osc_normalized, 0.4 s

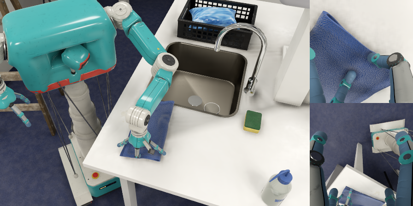R 369 -261 1163, -1 0 -100, -59 81 0, 126, tips 0 -73 123, 72 0 123, 0 72 123, -72 0 123. L 538 125 917, 0 0 -100, 77 -64 0, 31, tips 0 22 123, 96 0 108, 0 -22 123, -90 0 114. Camera 1139 -107 1923, -60 29 -75, 45 90 0

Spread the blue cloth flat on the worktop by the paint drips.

[0.000, 0.000, 0.000, 0.000, 0.000, 0.000, -1.00, 0.000, 0.000, 0.000, 0.000, 0.000, 0.000, 0.000, 0.000, 0.000, 0.000, 0.000, 0.000, 0.000, 0.002, -0.006, 0.000, 0.000, 0.000, 0.67, 0.000, -0.035, 0.003, 0.000, 0.000, 0.000, 0.000, 0.031, -0.001, -0.012, 0.000, -0.008]
